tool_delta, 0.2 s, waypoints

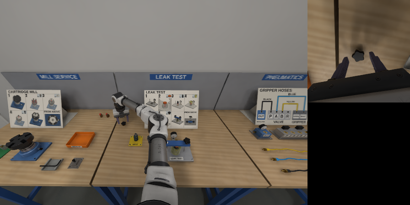R -245 591 594, -1 100 1, 94 1 35, 59. Base. Head 0 34. Camera 624, 0 57 82, 100 0 0

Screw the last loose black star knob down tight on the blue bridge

R499501515500500500500
